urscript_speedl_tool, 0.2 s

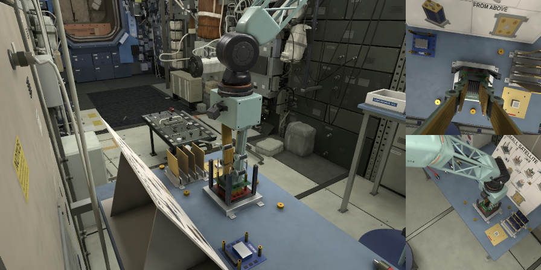R 80 420 654, 0 100 0, -50 0 87, 31. Camera 1327, -1 42 91, 100 1 0

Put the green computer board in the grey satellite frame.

speedl(in_tool([0.000, 0.000, 0.017, 0.00, 0.00, 0.00]), a=5)
rq_move(225)
